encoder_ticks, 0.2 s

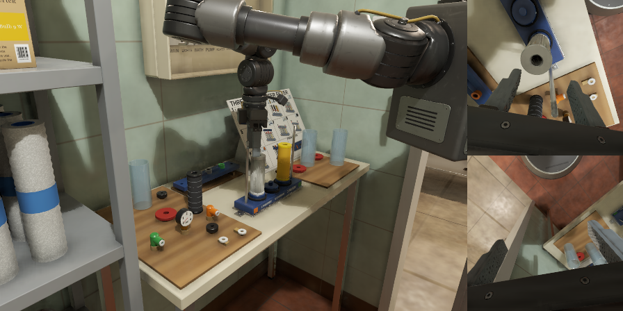R joints 139 24 -85 138 -66 47 -143, 292 -127 422, 0 0 -100, 0 100 0, 110. L joints 113 63 -118 131 -77 3 -123, 384 390 182, 0 0 -100, -99 16 0, 64. Torso joints 755. Base. Camera -445 726 481, 89 -30 -34, -31 -95 1
3628,2317,1086,3621,1294,2581,426,110,3335,2760,700,3540,1168,2080,646,64,755,0,0,2048

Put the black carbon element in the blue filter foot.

3628,2318,1085,3621,1293,2581,424,110,3359,2844,688,3493,1133,2085,548,64,755,0,0,2048
